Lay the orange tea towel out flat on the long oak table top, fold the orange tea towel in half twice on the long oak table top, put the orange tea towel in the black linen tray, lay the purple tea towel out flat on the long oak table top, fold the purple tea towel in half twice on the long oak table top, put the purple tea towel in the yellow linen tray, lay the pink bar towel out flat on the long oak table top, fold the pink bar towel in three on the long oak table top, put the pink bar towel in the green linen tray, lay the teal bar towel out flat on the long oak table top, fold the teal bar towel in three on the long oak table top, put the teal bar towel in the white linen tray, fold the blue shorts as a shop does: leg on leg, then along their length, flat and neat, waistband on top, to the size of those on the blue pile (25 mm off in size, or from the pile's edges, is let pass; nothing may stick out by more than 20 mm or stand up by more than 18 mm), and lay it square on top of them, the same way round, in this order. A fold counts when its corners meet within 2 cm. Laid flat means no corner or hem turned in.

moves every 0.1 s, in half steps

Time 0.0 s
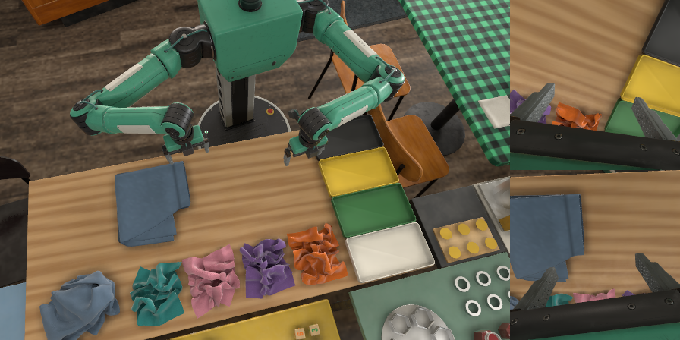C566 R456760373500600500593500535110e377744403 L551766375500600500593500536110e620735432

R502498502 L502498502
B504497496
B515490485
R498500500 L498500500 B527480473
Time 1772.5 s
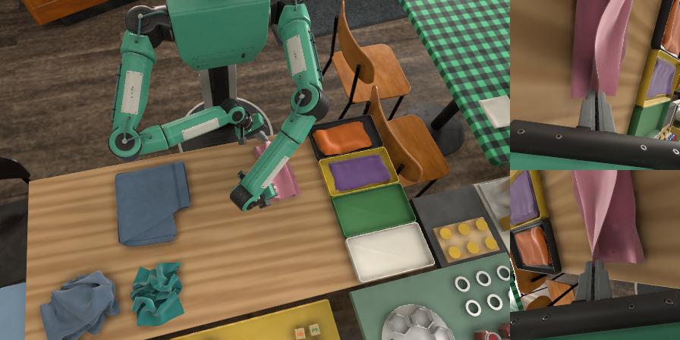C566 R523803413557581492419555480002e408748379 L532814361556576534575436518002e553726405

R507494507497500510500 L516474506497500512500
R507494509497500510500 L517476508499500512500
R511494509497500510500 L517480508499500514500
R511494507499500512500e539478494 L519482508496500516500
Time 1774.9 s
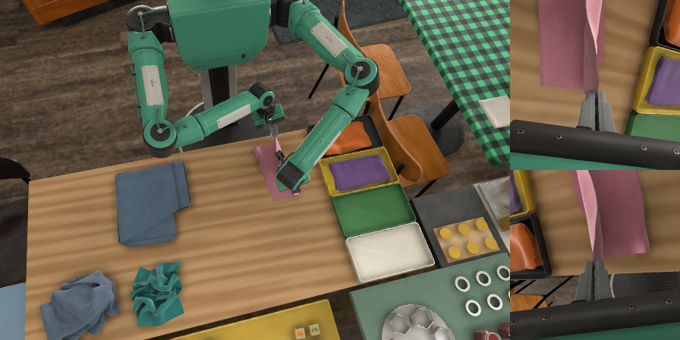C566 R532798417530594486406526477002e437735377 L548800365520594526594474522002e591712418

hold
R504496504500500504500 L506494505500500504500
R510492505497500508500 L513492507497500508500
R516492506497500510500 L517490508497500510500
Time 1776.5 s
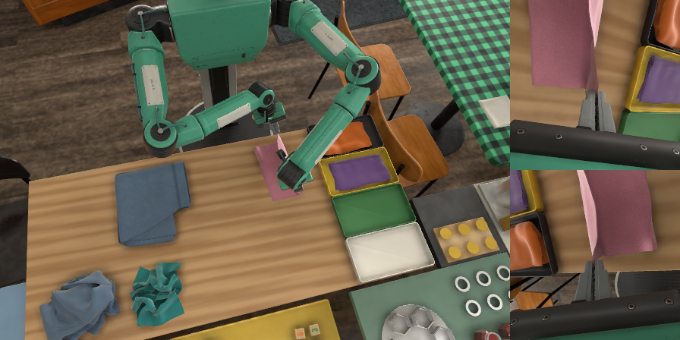C566 R533797418535593487408531478002e437736378 L551798366525593527592469522002e591711419

R478508496503500486500 L478508496504500484500
R478510496504500484500 L478508496504500484500
R478510496504500484500 L478506498504500484500
R478508496504500484500 L478508498504500484500
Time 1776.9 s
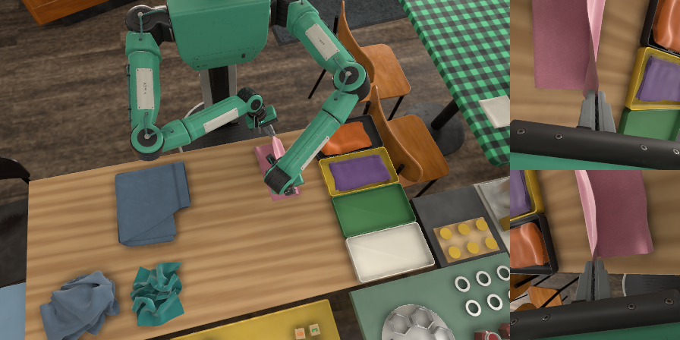C566 R529800417545589489412542479002e426741377 L546801365535589530588458521002e582712414

R478508496504500484500 L480508498504500484500
R480508498503500486500 L482510498501500486500
R484512498503500488500 L482512498501500488500
R486512499503500488500e457516506 L484514498503500488500
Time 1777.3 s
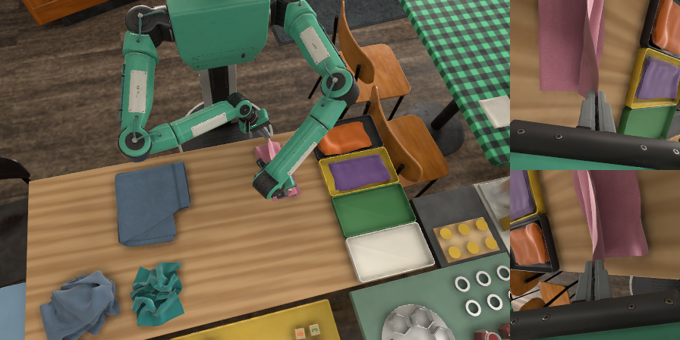C566 R525802416553584491416551480002e415746378 L542803364544584532584449520002e574715410

R484514498503500488500e457516508 L486512499503500488500
R484514498503500488500 L486512499501500488500
R484514498503500488500 L484514500501500488500
R484512498503500488500 L484514498503500488500
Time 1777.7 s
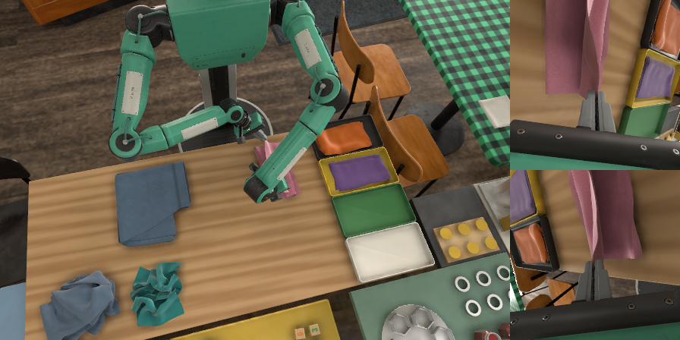C566 R522805415560580493421558481002e406750380 L539807363551579534579441519002e566718407

R484512500501500488500 L486514499503500490500
R488512499501500488500 L488516501501502490500
R490514499503500490500 L492516501501502490500
R492516499503500492500 L492516501503500490500
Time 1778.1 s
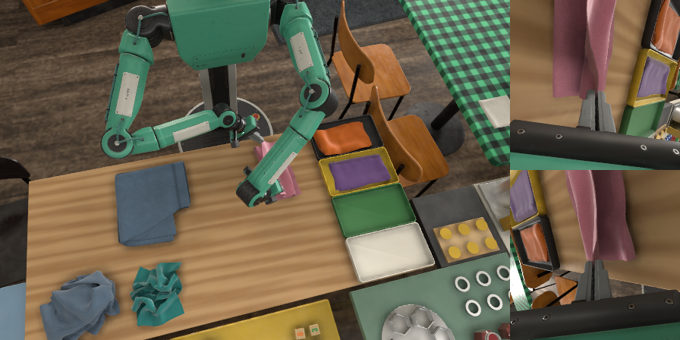C566 R519808414566575495426565482002e398755383 L537810363557575535574435517002e559722406

R492518501501500492500e475516512 L492518501503500492500
R492516501501500490500e475516512 L492518499501500492500
R492516501503500490500 L492516499501500490500
R492516501 L492516501
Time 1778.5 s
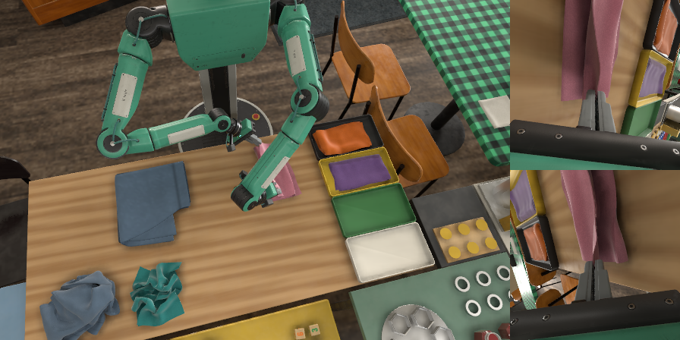C566 R517812414571570496430569483002e392759386 L535815362561570536570430516002e552727405

R494516501500500496500 L494516501500500496500
R496516502 L496514500
R496512502500500498500 L496514502500500498500
R498506502 L498508502
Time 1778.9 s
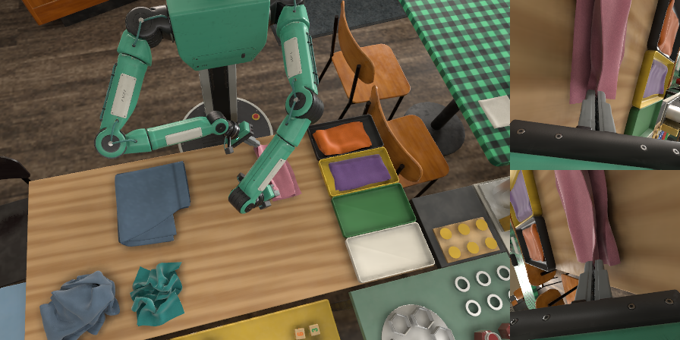C566 R516815414572569496431571483002e390762388 L533818362563569536569429516002e549731405

R500502502
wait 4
L502498502
hold
hold
hold
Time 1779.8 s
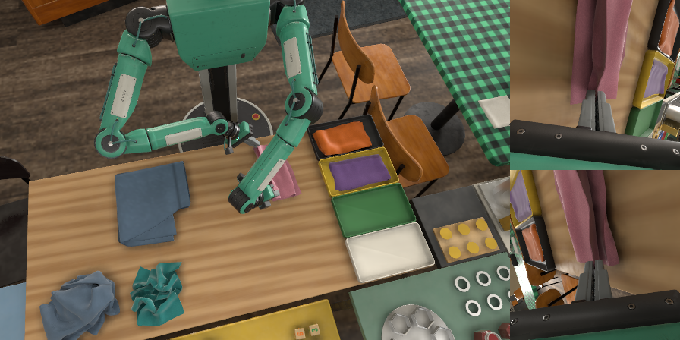C566 R516816414572569496431571483002e389762388 L533818362563569536569429516002e549731405

R510488505500500504500 L510488505500500504500
R518478506497500508500e536476479 L516476506497500508500
R522474506497500512500 L520472506497500512500
R520474506497500512500 L520474506499500512500
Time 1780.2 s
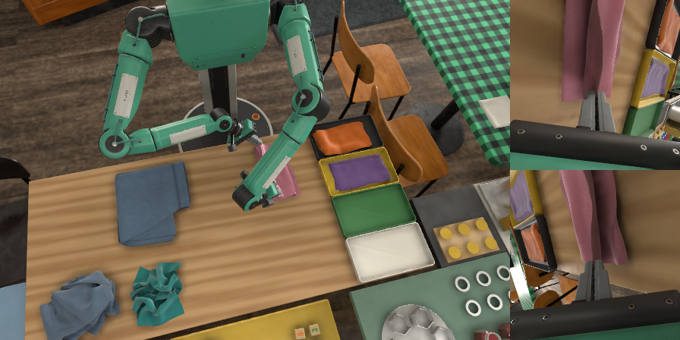C566 R518812414568573495428567483002e395759385 L536814362559573535572433517002e555727405

R517474508497500510500 L520472504499500510500
R517474508497500512500 L518470504497500512500e536470506
R519476508496500516500 L522472506496500516500
R523478508496500520500 L525476509496498518500
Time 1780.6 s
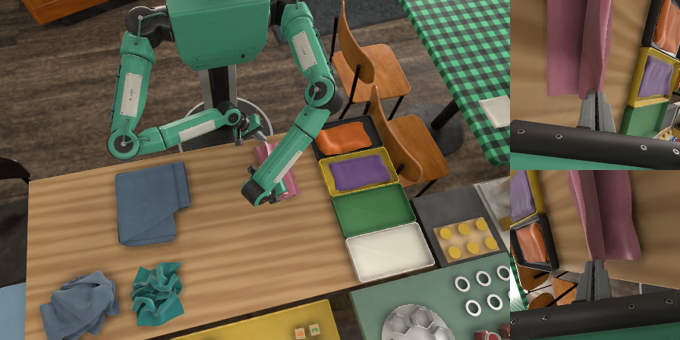C566 R522807416561579494422560481002e405753381 L540809363552578533578440518002e564720407

R525480509494500520500e568460483 L525480509496498520500
R523482506494500520500e570458485 L523480508494500522500
R522482506494500522500e567460489 L521478508494500522500
R523478508496500522500e569462493 L521478508496500520500
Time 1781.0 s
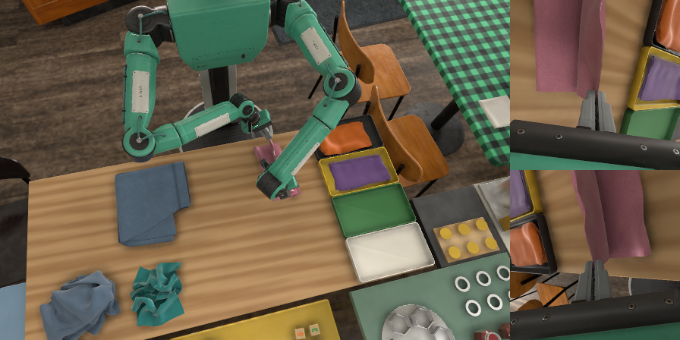C566 R527803417549587490414546479002e420745378 L545805364539587531586454520002e577715411

R523478508496500522500e567462497 L521476508496500520500
R521482508494500522500e566466501 L523480508496500522500
R525484509494500522500e568468505 L525486507494500522500
R527490509494500522500e569474509 L525494509494500522500
